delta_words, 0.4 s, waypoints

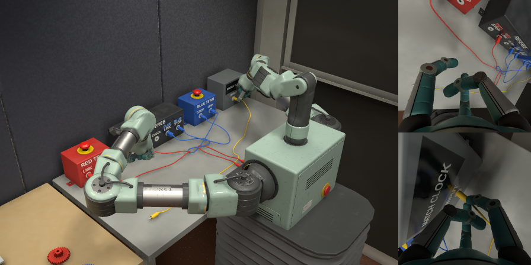R 200 965 1898, -35 88 33, 64 48 -60, 20, tips 0 29 102, 6 8 145, -9 11 146. L -210 861 1238, -15 87 48, -24 -50 83, 34, tips 0 -29 102, 20 -12 147, -20 -11 146. Base. Camera 1027, 0 53 85, 100 -1 0

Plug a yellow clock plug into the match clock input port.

R left 5 down 4 near 2 tipaway 1 ccw 1 tipleft 1 close 7t500499500i487489490m514485490 L left 1 down 1 away 1 tipaway 0 open 1t500500500i501501499m499500500 B500500500
